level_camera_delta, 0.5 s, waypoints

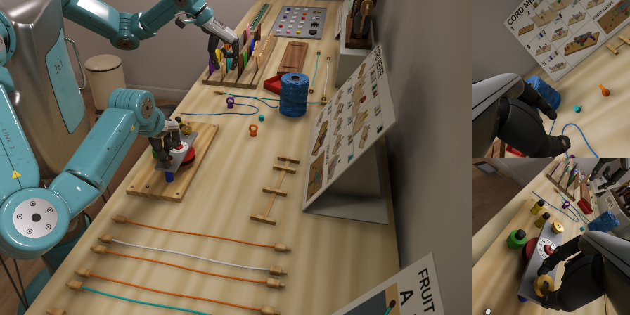R -172 558 765, 0 100 0, 42 0 91, 6, tips 3 31 125, 27 60 126, 6 44 69. L -38 469 1101, 0 100 0, -99 0 12, 17, tips 15 -25 124, 15 -69 126, 7 -44 74. Base. Camera 643, -1 59 81, 100 1 0

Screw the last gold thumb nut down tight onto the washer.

R500500500500500500494t514509497i491493496m500500499 L500500500500500500499t500499500i500500500m500500500 B500500500
